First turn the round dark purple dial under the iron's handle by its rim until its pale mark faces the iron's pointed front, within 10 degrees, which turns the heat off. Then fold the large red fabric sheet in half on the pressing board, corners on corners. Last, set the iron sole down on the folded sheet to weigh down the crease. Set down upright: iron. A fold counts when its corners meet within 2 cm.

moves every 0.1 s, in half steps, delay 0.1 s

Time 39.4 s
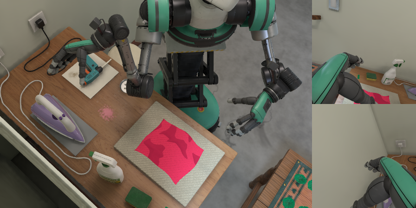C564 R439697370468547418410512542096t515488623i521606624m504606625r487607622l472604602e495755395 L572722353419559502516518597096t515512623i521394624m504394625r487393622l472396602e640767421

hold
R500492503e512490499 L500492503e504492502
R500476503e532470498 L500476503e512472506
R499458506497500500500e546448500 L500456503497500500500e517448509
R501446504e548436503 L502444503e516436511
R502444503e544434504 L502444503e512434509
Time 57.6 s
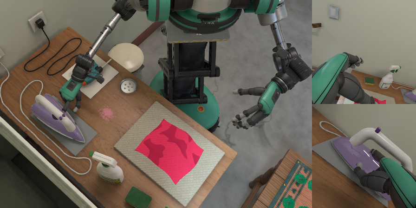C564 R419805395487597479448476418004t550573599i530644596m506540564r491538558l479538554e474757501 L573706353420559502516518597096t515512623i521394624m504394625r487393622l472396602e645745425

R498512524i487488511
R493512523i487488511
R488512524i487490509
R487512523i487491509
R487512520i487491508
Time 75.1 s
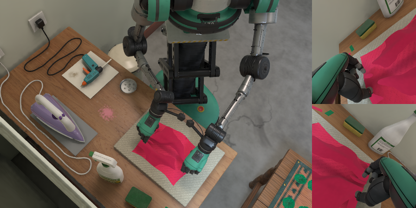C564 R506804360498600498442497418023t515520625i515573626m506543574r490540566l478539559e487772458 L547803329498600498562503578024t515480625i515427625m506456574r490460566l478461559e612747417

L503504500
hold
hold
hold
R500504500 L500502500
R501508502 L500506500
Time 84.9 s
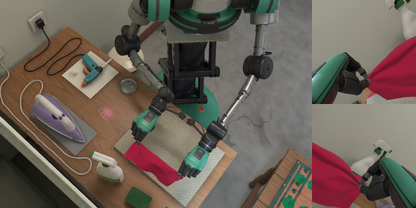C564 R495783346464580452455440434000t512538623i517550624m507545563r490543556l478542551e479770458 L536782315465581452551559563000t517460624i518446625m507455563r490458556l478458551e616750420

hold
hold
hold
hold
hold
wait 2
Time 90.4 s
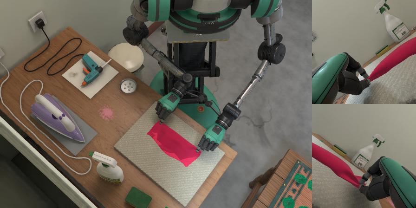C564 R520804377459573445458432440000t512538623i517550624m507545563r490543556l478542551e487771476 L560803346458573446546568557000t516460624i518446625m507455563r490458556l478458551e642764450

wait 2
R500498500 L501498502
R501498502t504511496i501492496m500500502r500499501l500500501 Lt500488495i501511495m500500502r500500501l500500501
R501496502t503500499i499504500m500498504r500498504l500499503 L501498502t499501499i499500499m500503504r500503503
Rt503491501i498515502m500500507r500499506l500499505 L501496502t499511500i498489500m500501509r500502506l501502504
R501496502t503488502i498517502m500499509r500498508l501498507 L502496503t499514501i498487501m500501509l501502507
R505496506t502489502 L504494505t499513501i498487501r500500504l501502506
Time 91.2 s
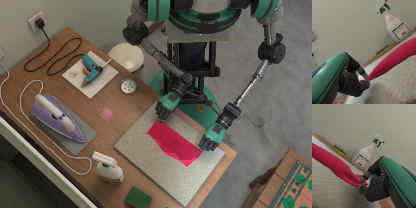C564 R520803378459573445458432440002t514534623i516558625m507544568r490541560l478541555e487771476 L560803347458573446546568557000t516465623i516441624m507457569r490460560l478460554e642764451

R513492520r500499504l501499503 L513492520t500506501i499495501
R524488535t500499500i500501500m499500502r500500502l500500501 L524488535m500500502r500500502l500500502
R527480542502500499500l500500501 L532482541500500497500r500500502
R526472543505500496500 L532470536504500495500t500499500r500500502
R514454537511500491500e495494524 L531454521511500491500r500500502
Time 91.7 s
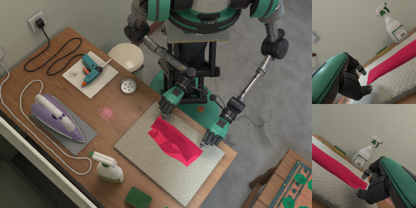C564 R524800385460574446458433439014t515527625i515567626m506544574r490540566l479539559e488771480 L565800353459574446547568557014t515474625i515433626m507457574r490460564l478461559e647764457

R500438530517500487500 L529440508519500488500
R494430525522500486500 L526430501522500486500
R491434522520500487500 L522432499521500484500
R495458514511500491500 L516456501513500490500
R498484507 L507482500
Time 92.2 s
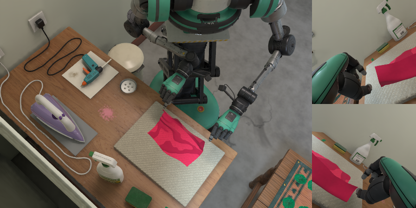C564 R525785392469585458451448430013t515527625i515567626m506544574r490540566l479539560e488769486 L572785356468585458553552566013t515473625i515433626m507457574r490460566l478461560e654761458

hold
hold
hold
hold
hold
R496510485514502492500t500499500i500501500 L487510493513502490500
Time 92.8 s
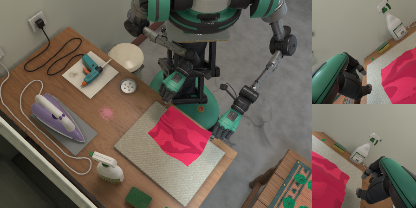C564 R525785393469586458451448430013t515527625i515567626m506544574r490540566l479539560e488769487 L573785356469586459554552567013t515473625i515433626m507457574r490460566l478461560e655760457

R494522472527502482500t500494500i500506500 L474522482525504481500t500506500i500495500
R490528465532500476500t500491500i500509500e513512467 L466526478530506477500t500510500i500491500
R490530465532500476500t500492500e496512452 L466528478532508476500t500509500
R490528467530500477500e492512443 L467528480531508474500
R491528469530502477500e496510445 L468526482529506475500
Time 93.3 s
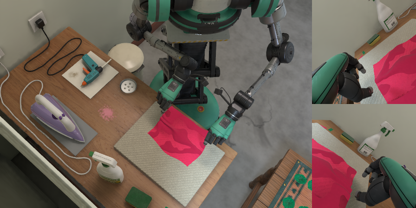C564 R524791387482596476444470422025t515519625i516575626m506544574r490540566l479539560e491771481 L568790353481595477563530572025t515481625i515425626m507457575r490460566l478461560e648759445

R491528472531500478500e503510455 L471526485527506476500
R493528475528500481500e504506459 L475526484526506478500
R498536484517500487500e499502478 L483536491517504487500
R498542491e494500495 L489542496
R499538498 L497540500
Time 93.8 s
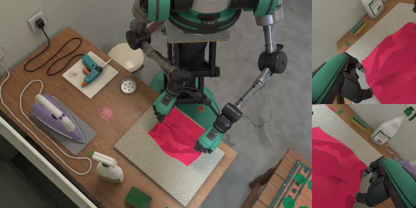C564 R523799381499600500441499419027t515518625i515576626m506544574r490540566l479539560e490773470 L561798349499600500569501572027t515483625i515424626m507457575r490460566l478461560e635755430

R500528500 L500530500
R500516500 L500516500
hold
hold
hold
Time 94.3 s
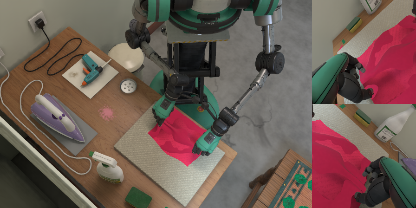C564 R522805381499600500441500419027t515518625i515576626m506544574r490540566l479539560e490773471 L561805349499600500569500572027t515483625i515424626m507457575r490460566l478461560e634756430

hold
R500502500 L501502502
R500506500 L501504502
R500510500 L500506500
R500510500 L500504500
R500508500 L500504500
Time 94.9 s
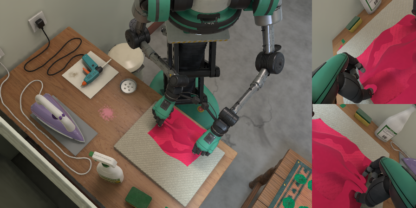C564 R522807381499600500441499419027t515518625i515576626m506544574r490540566l479539560e490773472 L561805349499600500569501572027t515483625i515424626m507457575r490460566l478461560e634757431

R501508502 L500504500
L500506500
Ri499501500
hold
Rt501499500
R498508501
Li500500499
hold
L500504500
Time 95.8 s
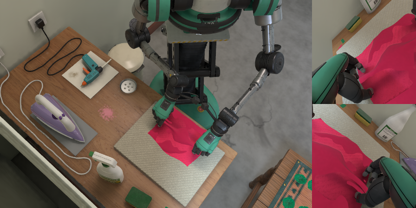C564 R523807381500600499441499419027t514518624i515576625m506544574r490540566l479539560e490773472 L561806349499600500569501572027t515483625i515424626m507457575r490460566l478461560e633757431

Rt502499500 L499506498
R498506501
L500508500i500500501
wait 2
Li500499500
Rt502498501
Rt501502500i500497500 Lt500497500i500503500
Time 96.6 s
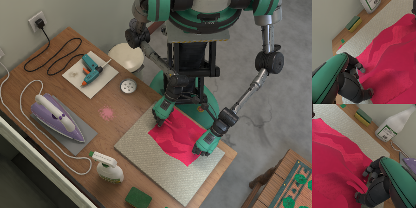C564 R522807381500600499442499419027t515518624i515576625m506544574r490540566l479539560e489773472 L561806349499600500569501572027t515483624i515425626m507457575r490460566l478461560e633757431

R500508500t500508500i500492500 Lt500491500i500509500
R500508500t500512500i500488500 Lt500488500i500512500
Ri500488500 Lt500491500i500509500
Rt501505499i501493499 Lt501491498i502511498m500500499r500500499l501500499
Rt501512497i502483496m500500498r500500498l500500498 Lt502484496i503519495m500500497r500500497l501500497
Rt501518494i503475493m500500497r500500497 Lt502479494i504525493
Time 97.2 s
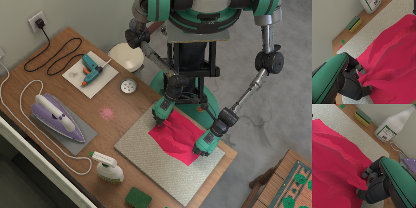C564 R522807381499600499441498419017t515527625i515573626m506543574r490540566l479539560e490773472 L560806349499600499569502572016t515474625i515429626m507457574r490460566l479461559e633757431

Rt501519495i503474493l501500497 L502510503t501484495m500500497r500500497
Ri502483495m500500497r500500497 Lm500500497r500500497l500500498
R501502502500500500500t501507498i501492497m500500497r500500497l501501498 L502506503500500500500t500492498i501510497m500500497l500500498
R500506500t501508498i502491497l501500498 Lt500493498i501509497m500500497r500500497l500500498
Rt501507498i501492497m500500497r500500497l500500498 L501508502t500495499i501507498m500500497r500500497l501499498
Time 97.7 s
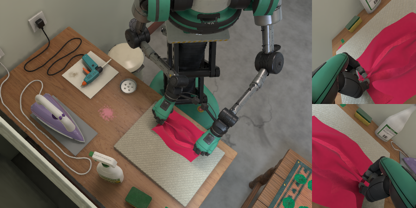C564 R522808381499600499441499419000t516540621i517555622m506544570r490540562l479540556e490773472 L561807349499600499569502572000t516460621i517445623m507457570r490460561l479460555e633757431

Rt501505499i501493498m500500497l500500498 Lt500497500i500505499m500500497l501499498
R500508500t500501500i500497500r500500497l500500498 L503510500t500500501i500502500m500500497r500499498l500499498
Rt500498501i500499501m500500497l500501498 Lt500501501i500500501m500500497
Rt500497501i500501501r500501498 Lt499506502i499495502m500499499r499498500
Rt500497501i500502501m500501499r499502500 Lm500500503r499499503l500501502
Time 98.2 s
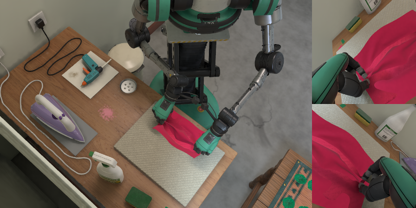C564 R522808381499600499441498419000t516540621i517554623m506544566r491540559l479540553e489773472 L560807349498600499569502572000t516460622i517446624m507457566r491460558l479459553e633757431

Rm500500501l500500501 Li499496501m499500506r500500505l500501504
R501508502t500502500i500498500m500500502r500501502l500500502 L503510500t500499500i500501500
R501506502t501508498i501492497r500500501l500500501 L503508500t500493498i501507498m500500502r500500501l500500501
Rt501511497i502489496m500501499r500501499l500500499 L503506500t501487496i502513495m500500497r500499497l500499498
Rt501511496m500501498r500501498l500501498 Lt501487495r500500497l501499498
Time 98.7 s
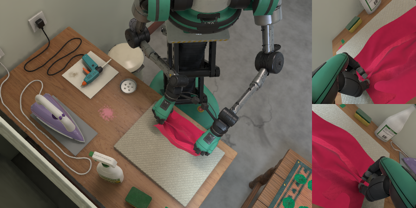C564 R522807381499600499441498419000t516540622i517554623m506544566r490542559l478541554e489773472 L560807349498600499569502572000t516461623i517446624m506457570r490459562l478460556e633757431

R500506500t501511496i502488495r500501498 L503506500t501486495i502514494r500500497l501499498
R502504499t501511496m500500498r500501498l500501499 Lm500500497r500499497l500499498
Lm500500497r500499497
Rl500500499 Ll500499498
Li503514494m500499498r499499498
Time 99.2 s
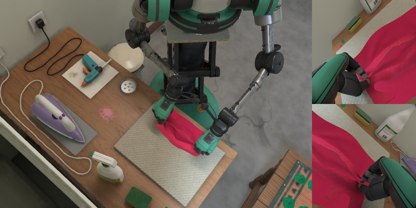C564 R522807381499600499441499419000t515540622i517554623m506545564r490543557l478542552e490773472 L560807349498600499569502572000t516460623i516446624m506456566r490458558l478459553e633757431

hold
hold
Lm500499499
hold
R496502495 L495502496
R488496484 L486496485
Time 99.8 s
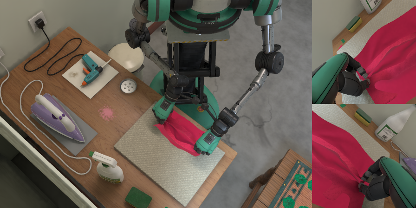C564 R522807381499600499441499419000t515540622i517554623m506545563r490543556l478542551e490773472 L561807349499600499569502572000t517460623i518446624m506455563r489457556l478458551e633757431

R474492469 L475494471
R463494455 L466494456
R458498449 L458496449
R456498446 L456498446
R458498449 L458500449
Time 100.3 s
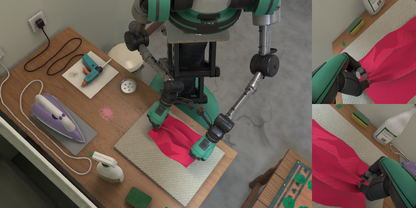C564 R516806373499600500441499419000t515540622i517554623m506545563r490543556l478542551e488773467 L554806341499600500569501572000t517460623i518446624m506455563r489457556l478458551e625754425

R463500455 L463500455
R473502468 L473500465
R485500484 L487500483
hold
hold
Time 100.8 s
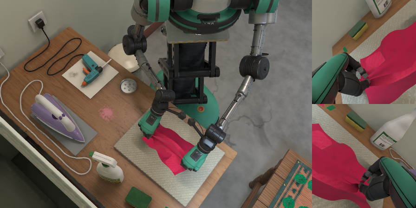C564 R508807363499600500441499419000t515540622i517554623m506545563r490543556l478542551e487773461 L546806332499600500569501572000t517460623i518446624m506455563r489457556l478458551e611747417

hold
L500500500
Rt501507497i501492497m500500501r500499501l501500501 Lt500491497i500510496m500501501r500500501
Rt500495501i499504501m500499505r500500503 Lt499504500i498497500m500501505l500501501
Rt500483502i499516502m500499509r500498508l501497506 Lt499516501i498484501m500503507r501504506l501503505
